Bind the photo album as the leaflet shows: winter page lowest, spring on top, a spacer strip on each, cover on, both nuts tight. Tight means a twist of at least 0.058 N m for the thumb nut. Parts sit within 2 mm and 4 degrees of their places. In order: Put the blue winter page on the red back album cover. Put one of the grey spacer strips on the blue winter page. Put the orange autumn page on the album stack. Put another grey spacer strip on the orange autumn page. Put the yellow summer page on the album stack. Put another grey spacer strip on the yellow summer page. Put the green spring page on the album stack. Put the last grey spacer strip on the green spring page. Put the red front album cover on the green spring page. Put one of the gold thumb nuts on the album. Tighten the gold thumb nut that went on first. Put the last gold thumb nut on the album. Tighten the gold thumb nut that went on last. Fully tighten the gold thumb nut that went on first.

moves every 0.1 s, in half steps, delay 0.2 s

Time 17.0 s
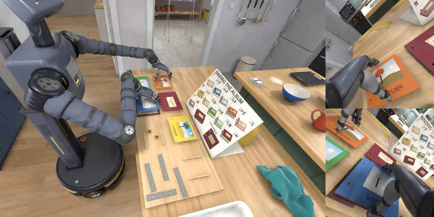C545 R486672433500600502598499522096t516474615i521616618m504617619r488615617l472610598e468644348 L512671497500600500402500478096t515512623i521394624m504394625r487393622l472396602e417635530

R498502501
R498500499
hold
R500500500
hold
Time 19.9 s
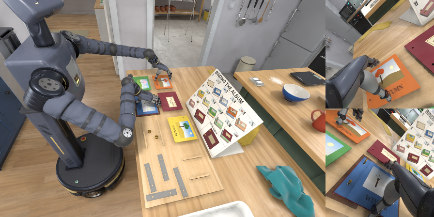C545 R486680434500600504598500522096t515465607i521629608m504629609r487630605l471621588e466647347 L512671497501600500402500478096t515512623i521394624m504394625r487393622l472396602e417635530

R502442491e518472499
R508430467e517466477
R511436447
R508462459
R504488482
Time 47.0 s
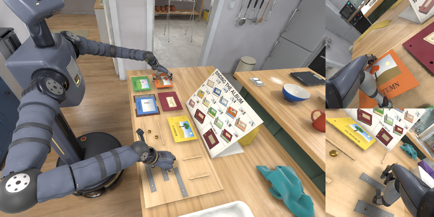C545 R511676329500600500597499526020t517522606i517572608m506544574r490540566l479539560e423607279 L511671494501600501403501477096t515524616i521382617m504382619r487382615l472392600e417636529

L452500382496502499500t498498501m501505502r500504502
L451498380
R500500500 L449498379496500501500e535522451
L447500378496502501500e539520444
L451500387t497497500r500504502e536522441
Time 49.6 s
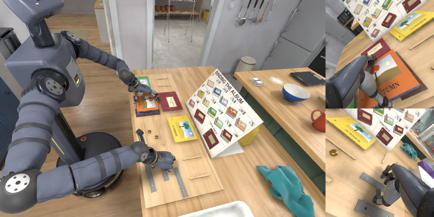C545 R511676329501600500597499526020t517522606i517572608m506544574r490540566l479539560e423607279 L485672432504600496402503478096t515523616i521382617m504382619r488382615l472393600e432650501

L496502499
hold
L501500498
L502500499
hold
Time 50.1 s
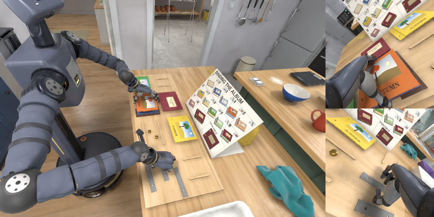C545 R511676329501600500597499526020t517522606i517572608m506544574r490540566l479539560e423607279 L485673432504600496402503478096t515523616i521382617m505381618r488382615l472393600e431650501

hold
L500512500501500502500
L500526500503500503500
L500528500
L500522500
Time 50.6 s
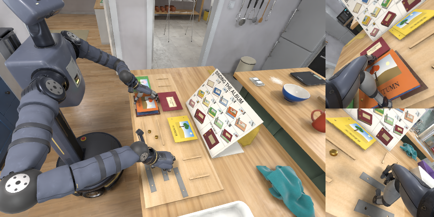C545 R511676329501600500597499526020t517522606i517572608m506544574r490540566l479539560e423607279 L485675432503600496402502478096t515523616i521382617m505381618r488382615l472393600e431651501

L498512501t499499500m500503501
hold
hold
R502514501 L500500500t499499501i500504502m500502501r500503501
R502528501 Lt500499500i500499500m501500500r500499500
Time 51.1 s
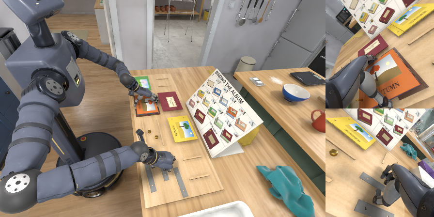C545 R511676329501600500597499526020t517522606i517572608m506544574r490540566l479539560e423607279 L485679432503600497402502478096t515524616i521382617m504382618r488382615l472393600e430652501

R502530501 Lt499501499i500498499m500498499r500498499l500498499
R501520502 L500494500t501503498i500498498m500497498r500497498l500497498e505492503
R499510502 L499468502t499504498i500497497m500496497r500497497l500496497e513484503
L498442509t500507495i500492492m500493493r500494494l499490491e518476506
R500500500 L492434531t499508493i500491491m500492492r500494494l498486486
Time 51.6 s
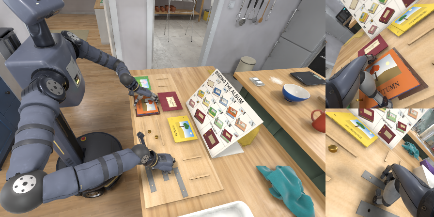C545 R512682329501600500597499526020t517522606i517572608m506544574r490540566l479539560e424610280 L485676432503600497402502478096t516526614i521379615m505378617r487379613l472390598e431651502

L485440552t500506495i500494494r500493494
L488464540t500504496r500495496
L496488516
Lt500501499
Li500501501
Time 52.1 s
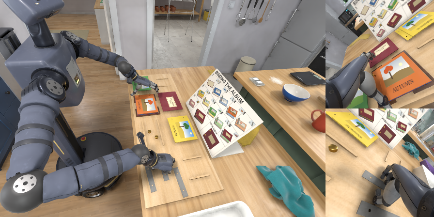C545 R512682329501600500597499526020t517522606i517571608m506544574r490540566l479539560e424610280 L482665440503600497402502478096t515535607i521371607m505370609r487370606l470376584e431646507

L500500500
hold
L499500502
hold
R498498501
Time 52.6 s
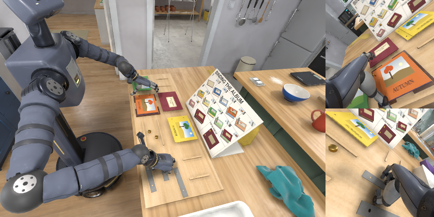C545 R512682329501600500597499526020t517522606i517571608m506544574r490540566l479539560e424610280 L483665440503600497402502478096t515535607i521371608m505370609r487370605l470376584e431646507

hold
hold
hold
R500502500t500505500i500495500
hold
Ri501495500
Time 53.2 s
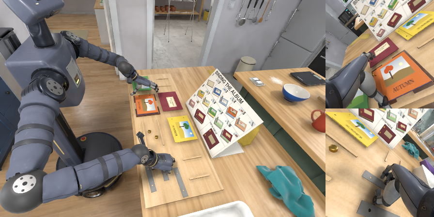C545 R512682329501600500597499526019t517523606i517571608m506544574r490540566l479539560e424609280 L483665440503600497402502478096t515535607i521371608m505370609r487370605l470376584e431646508

Rt501502500i501495500 L501498502
Ri501495500
Rt500502500i500495500
Rt500503500i500495500
Rt500500499i500499500
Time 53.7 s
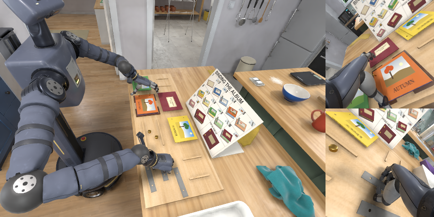C545 R512682329501600500597499526010t517528607i518563608m506544574r490540566l479539560e424610280 L483664441503600497402502478096t515535607i521371608m505370609r487370605l470376584e431646508

Rt500502498i500497498m500500499r500500498l500500499
R500502500m500500497r500500497l500500497
Rt501504499i501496498l501500497
R500490500t500503499m500500497r500500497 L494498518
R499470502m500500497r500500497l501501498 L489494551
R497446511500498500500m500500497l500500498 L482492586
